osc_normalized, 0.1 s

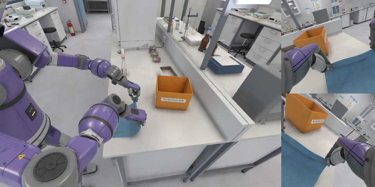R 531 -42 101, 10 0 -100, 100 0 10, 0, tips 15 39 125, 17 52 126, 6 45 63, -11 43 55. L 530 143 90, 10 -34 -94, -99 -3 -10, 0, tips 15 -37 125, 17 -52 126, 6 -45 62, -10 -43 55. Camera 474 -427 673, 11 73 -68, 99 -13 2

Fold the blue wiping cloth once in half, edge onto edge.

[0.000, 0.000, 0.000, 0.000, 0.000, 0.000, 0.99, 0.000, 0.000, 0.000, 0.000, 0.000, 0.000, 0.000, 0.000, 0.000, 0.000, 0.000, 0.000, 0.000, 0.000, 0.000, 0.000, 0.000, 0.000, 1.00, 0.000, 0.000, 0.000, 0.000, 0.000, 0.000, 0.000, 0.000, 0.000, 0.000, 0.000, 0.000]
